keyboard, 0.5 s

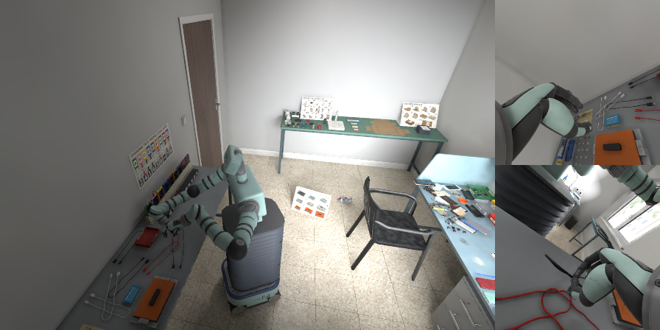R -495 1281 1093, 13 99 -7, 84 -15 -52, 0, tips 15 32 91, 16 43 92, 6 37 54. L -411 1002 855, -33 94 -9, 90 35 27, 28, tips 13 -19 104, 17 -59 105, 3 -60 105. Base. Camera 2147, -1 55 83, 100 1 0

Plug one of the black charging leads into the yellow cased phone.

R> a6 r40 s24 k4 e27 l11
